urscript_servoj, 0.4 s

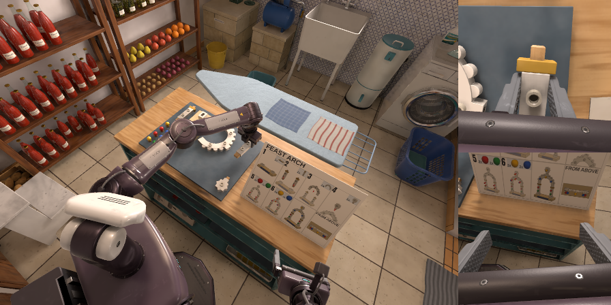R joints 60 105 -22 138 -61 25 -67, 412 -254 281, 58 41 -71, 57 -82 0, 110. L joints 100 15 -114 33 -75 17 -58, 710 262 76, 20 5 -98, 21 -98 0, 31. Torso joints 689. Base. Camera 152 -201 968, 40 43 -81, 79 -61 6
servoj([1.0424, 1.8318, -0.3769, 2.4072, -1.0633, 0.4438, -1.1726]) # right
rq_move(0) # right
servoj([1.7462, 0.2616, -1.9953, 0.5693, -1.3164, 0.3010, -1.0048]) # left
rq_move(183) # left
set_torso([0.689])
set_base([0.000, 0.000, 0.0000])

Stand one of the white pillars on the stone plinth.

servoj([1.0434, 1.8325, -0.3774, 2.4081, -1.0627, 0.4444, -1.1717]) # right
servoj([1.7658, 0.4864, -1.9001, 0.7487, -1.2369, 0.3455, -1.1213]) # left
rq_move(255) # left
